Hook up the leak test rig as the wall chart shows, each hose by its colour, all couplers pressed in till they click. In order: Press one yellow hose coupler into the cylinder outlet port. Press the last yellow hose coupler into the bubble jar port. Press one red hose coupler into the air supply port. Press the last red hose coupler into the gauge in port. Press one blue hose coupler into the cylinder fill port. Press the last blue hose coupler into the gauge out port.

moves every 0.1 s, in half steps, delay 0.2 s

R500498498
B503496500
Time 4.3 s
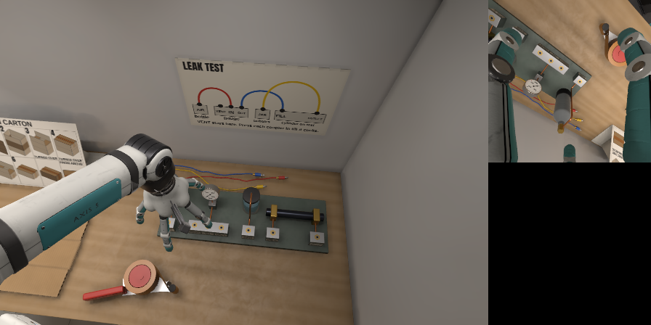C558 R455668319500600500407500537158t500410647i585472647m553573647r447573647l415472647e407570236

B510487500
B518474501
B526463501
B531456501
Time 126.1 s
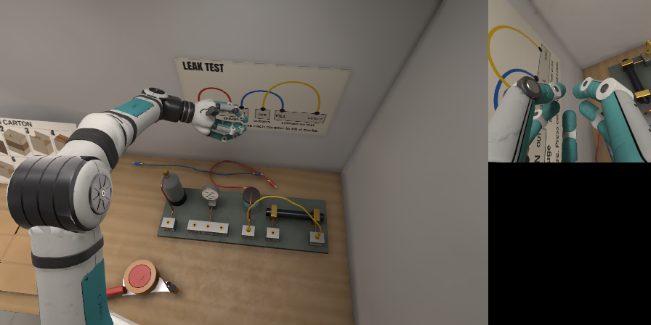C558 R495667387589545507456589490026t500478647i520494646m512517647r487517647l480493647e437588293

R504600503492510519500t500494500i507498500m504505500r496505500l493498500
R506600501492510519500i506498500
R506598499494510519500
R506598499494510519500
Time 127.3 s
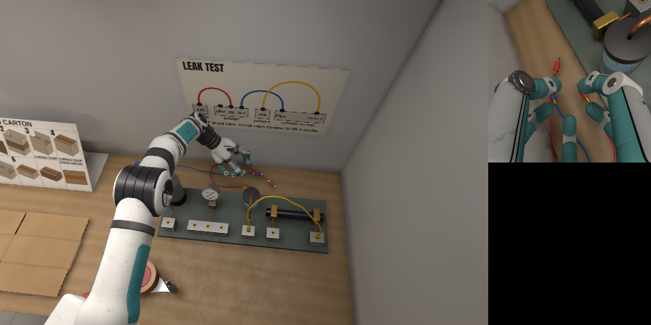C558 R497736389562575478422563495042t500471647i527491646m517523647r483523647l472491647e447639316

R512554490
R509528494
hold
hold
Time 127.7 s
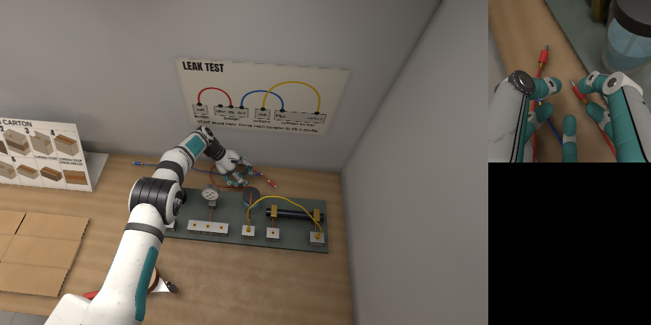C558 R499751388562575478422562494042t500471647i527491646m517523647r483523647l472491647e448649316

hold
hold
R503502496
R505508495500502502500
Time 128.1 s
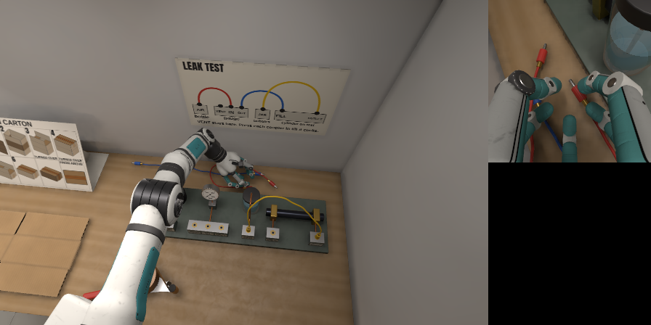C558 R499752388562575478422562494042t500471647i527491646m517523647r483523647l472491647e448649316

R510512492
R512516492
R512518490
R512518490
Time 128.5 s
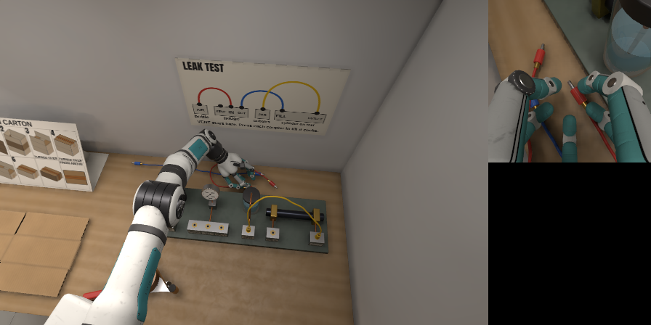C558 R501755387561576477421562495042t500471647i527491646m517523647r483523647l472491647e449652316

R514516491500502500500
R514516493
R512512492
R509506494
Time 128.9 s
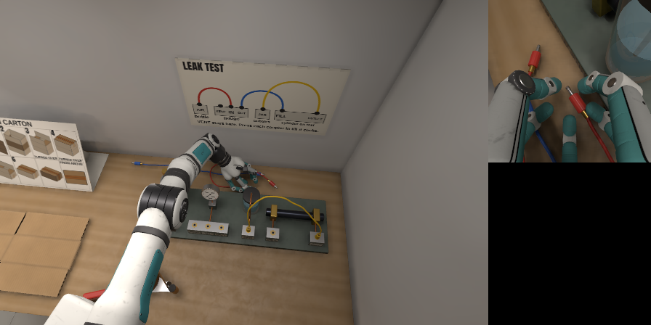C558 R504759386561576477421562496042t500471647i527491646m517523647r483523647l472491647e451656315

R507504495504500501500
R503502496506500501500
R502502498508498500500
R502502500511498498500r498502501
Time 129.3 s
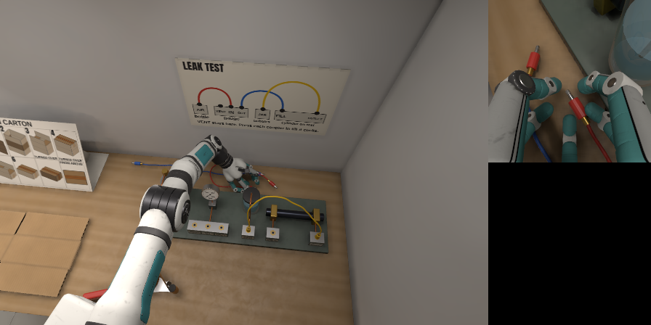C558 R505760386560577478421561497040t500471647i527491646m516523646r484522646l472491647e451655315

R502500500511500498500m501502501r498503501
R502500500513500498500r497504502
R502500502513500498500r496504502
R500502500512500500500m500500499r496505502
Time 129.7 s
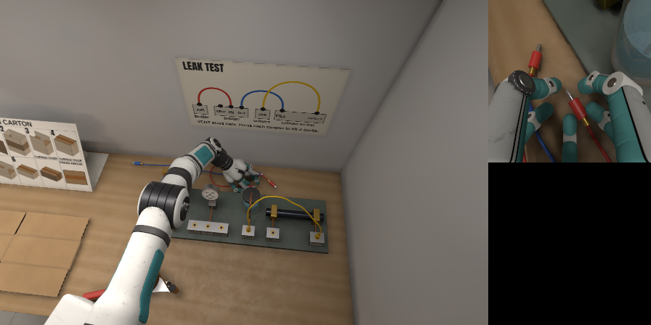C558 R505760386561577483422562501040t500471647i527491646m517523647r485521646l472491647e451652316

R500502500508500500500r495505502
R502502500506500499500
Rm499501500r495506502
Rr495507503
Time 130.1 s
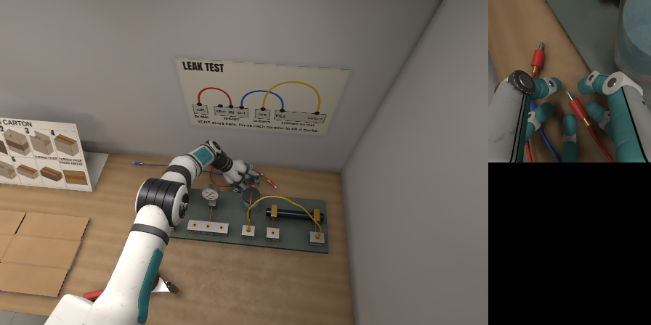C558 R505761387562578489422563505040t500471647i527491646m518523646r485521645l472491647e452647316

Rm499502501r495508503
Rr494508503
hold
Rm499502501r494509504
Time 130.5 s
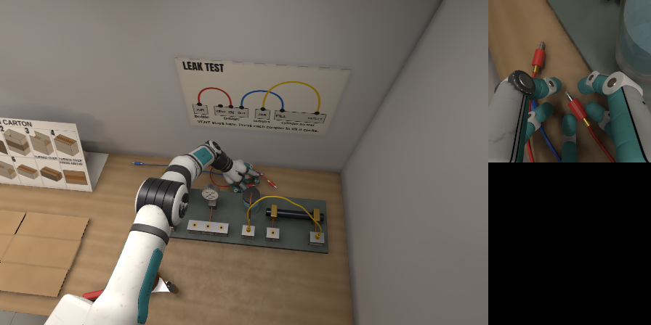C558 R505761387562578490422562506040t500471647i527491646m517522646r484521645l472491647e452647316

Rm499503501
R498502498r494510504
R496502497t500502500i499500500m498501501r497505503l502500500
R496504499t500505500i496501500m497497500r501500501l505501500
R496506497t500504498i495501498m497497498r503498499l505502498
R496504497t500507497i490503496m494493496r506494497l510503496
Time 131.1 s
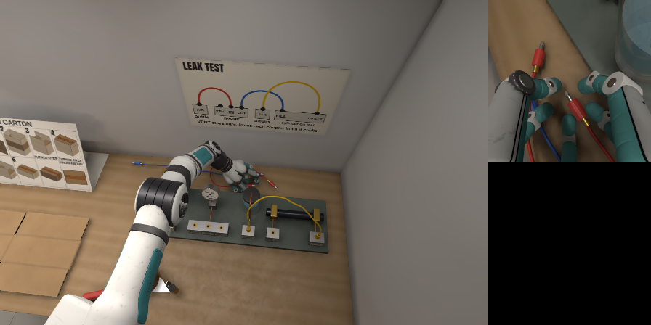C558 R505761387562578490422563506039t500472647i527491646m517522647r483521646l473491647e452647316

R497504495t500509496i488504494m492491495r508492495l512504494
Ri490503496m493492496
Rr506496497l506502498
R500496498r506497498
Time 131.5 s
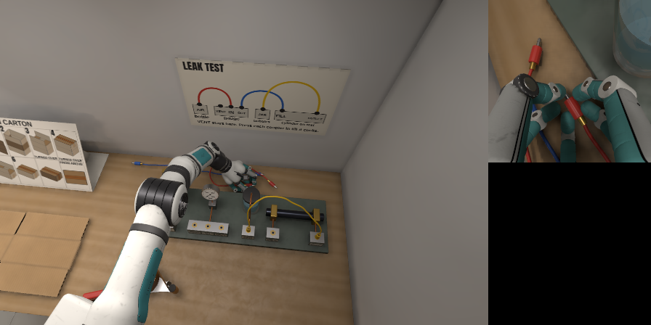C558 R504762387562578490422563506023t500481644i516495642m514515644r486514643l484495643e451647316

Rt500499501i501500502m495499499r505500500l499500502
Rt500501500i500500501m494498498r506499498l501500500
Rm494497498
Rt500503499i497501499m493496497r507497497l503501499
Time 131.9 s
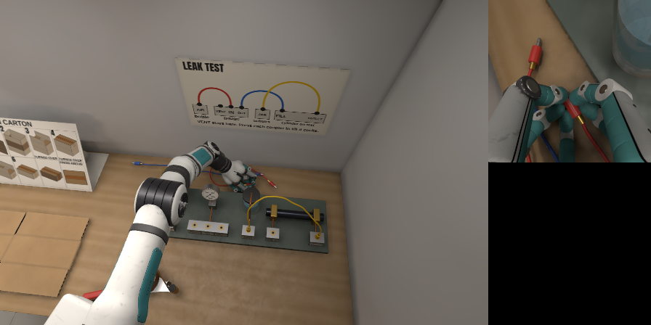C558 R504762387562578490422563506020t500483643i513495642m514513644r486512644l487496642e451647316

hold
Rr507497498
Rt500501500i498501499m492496497
Rl502501499
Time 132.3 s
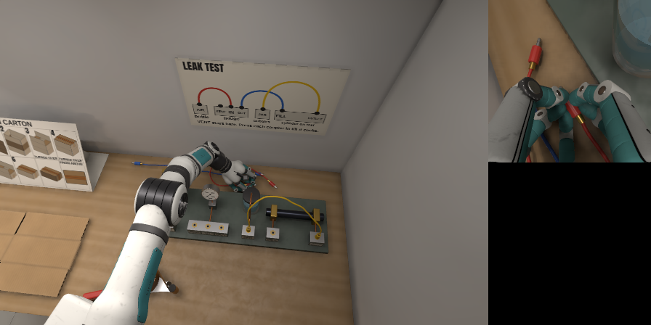C558 R504762387562578490422563506017t500486642i511496641m514512644r487510643l489496642e451648316

Rt500501500r508498497
Rt500501500r508497497
hold
Rt500501500
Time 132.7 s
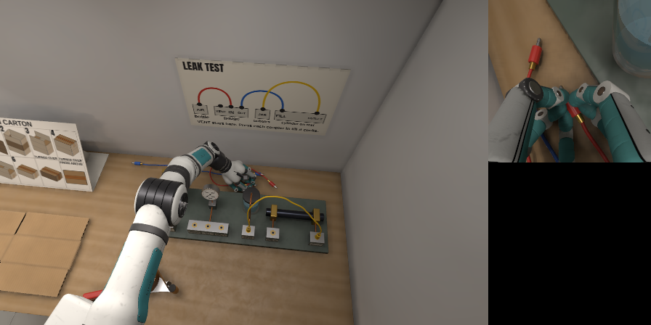C558 R504762387562578490422563506016t500486643i511497641m513511644r487510643l489496641e451648316

hold
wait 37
R500496498t500499501i501500501m493498498r507500499l499500501
R500494498t500501500i499500500m492497497r508498497l501501500
R500494498
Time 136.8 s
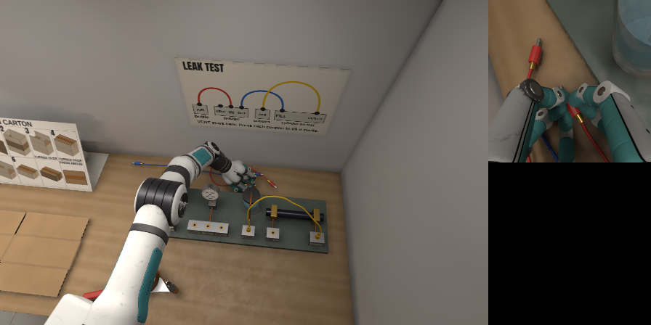C558 R504762387562578490422563506016t500487643i511497641m514511644r487510644l489496641e451648316

Rt500503499i497501499m491495496r509496496l503502499
hold
hold
hold
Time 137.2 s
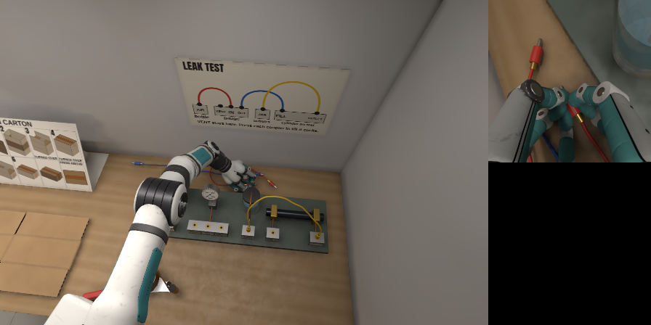C558 R504761387562578490422563506015t500487643i510497642m513511644r487510644l490496642e451647316

Rl503501498
hold
hold
hold
hold
